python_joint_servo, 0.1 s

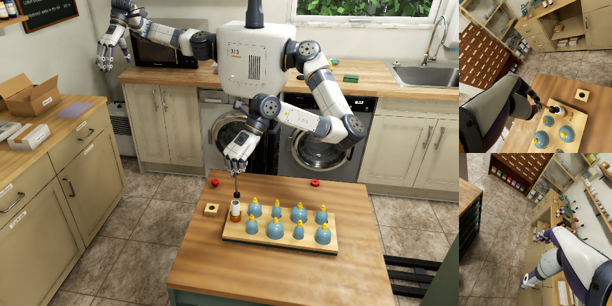R joints 73 101 -37 124 -83 85 -153, 378 -420 433, 0 0 -100, 100 0 0, 96, tips 15 -12 123, 21 106 124, 4 106 125, -13 107 122, -28 104 102. L joints 51 38 -43 110 49 -84 26, 569 145 222, 1 0 -100, -91 41 -1, 0, tips 15 -38 124, 16 -55 126, 6 -44 64, -9 -41 57, -22 -41 51. Torso joints 841. Base. Camera 1286 469 818, -75 -36 -55, -42 91 -2
right.servo_j([1.271, 1.763, -0.639, 2.158, -1.443, 1.480, -2.674])
right.gripper.move(0.096)
right.move_thumb(0.015, -0.012, 0.123)
right.move_index(0.021, 0.106, 0.124)
right.move_middle(0.004, 0.106, 0.125)
right.move_ring(-0.013, 0.107, 0.122)
right.move_little(-0.028, 0.104, 0.102)
left.servo_j([0.891, 0.667, -0.756, 1.925, 0.851, -1.458, 0.454])
left.gripper.move(0.000)
left.move_thumb(0.015, -0.038, 0.124)
left.move_index(0.016, -0.055, 0.126)
left.move_middle(0.006, -0.044, 0.064)
left.move_ring(-0.009, -0.041, 0.057)
left.move_little(-0.022, -0.041, 0.051)
torso.move(0.841)
base.move(0.000, 0.000, 0.000)

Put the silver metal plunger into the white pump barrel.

left.servo_j([0.885, 0.664, -0.760, 1.920, 0.845, -1.459, 0.459])
left.move_thumb(0.017, -0.051, 0.119)
left.move_index(0.019, -0.042, 0.119)
left.move_middle(0.006, -0.045, 0.063)
left.move_ring(-0.010, -0.043, 0.056)
left.move_little(-0.022, -0.042, 0.051)
